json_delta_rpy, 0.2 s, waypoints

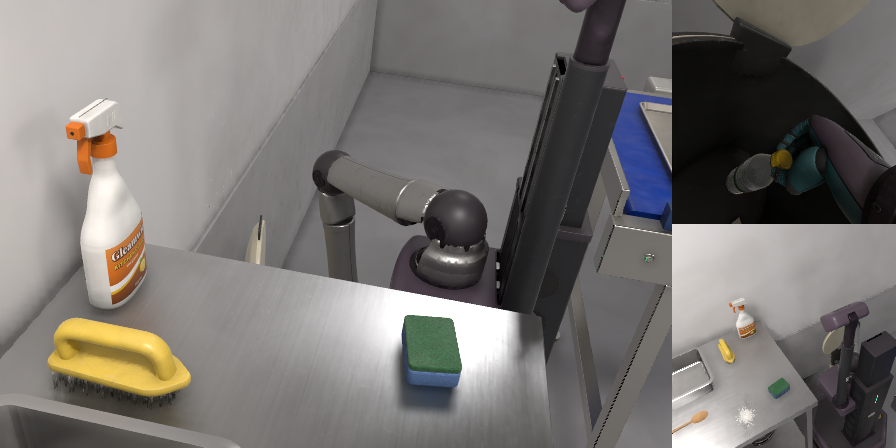R 378 -281 244, 8 -7 -99, 74 -67 10, 23, tips 15 27 124, 21 64 126, 3 65 125, -12 58 122, -27 60 109. Camera 128 1073 1503, 12 -83 -55, -98 -19 8

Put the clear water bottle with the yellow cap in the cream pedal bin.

{"arm": {"position": {"x": 0.3, "y": -0.2, "z": -5.7}, "rotation": {"roll": -0.1, "pitch": 0.0, "yaw": 0.0}, "grip": 0.08, "thumb": {"thumb_x": 2.1, "thumb_y": 29.1, "thumb_z": -11.0}, "index": {"index_x": -1.1, "index_y": -18.2, "index_z": -6.2}, "middle": {"middle_x": 1.3, "middle_y": -12.4, "middle_z": -5.5}, "little": {"little_x": 0.4, "little_y": 0.7, "little_z": 0.0}}}
